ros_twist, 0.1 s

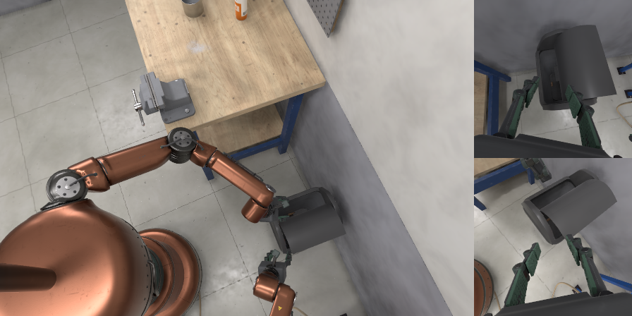R 655 -139 605, 40 30 -86, 88 -39 27, 60. L 746 31 622, 53 -2 -85, -35 -92 -20, 61. Camera 521 -144 2000, 8 32 -95, 94 -34 -4

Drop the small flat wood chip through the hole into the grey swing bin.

right_twist: {linear: {x: 0.000, y: 0.000, z: 0.000}, angular: {x: 0.00, y: 0.00, z: 0.00}}
right_gripper: {position: 0.060}
left_twist: {linear: {x: 0.000, y: 0.000, z: 0.000}, angular: {x: 0.00, y: 0.00, z: 0.00}}
left_gripper: {position: 0.061}
